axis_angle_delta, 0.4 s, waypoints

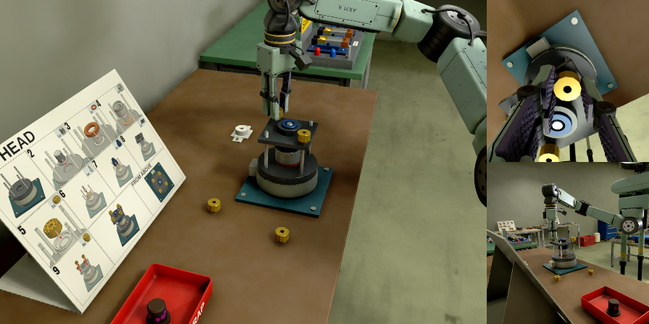R 683 -186 183, 0 0 -100, -53 -85 0, 26. Base. Camera 451 714 643, 28 -79 -55, -95 -32 -1

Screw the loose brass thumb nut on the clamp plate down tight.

position: 0.0 0.0 0.0; rotation: 0.00 0.00 -1.00 51.3; gripper: 1.8
base: 0.0 0.0 0.0
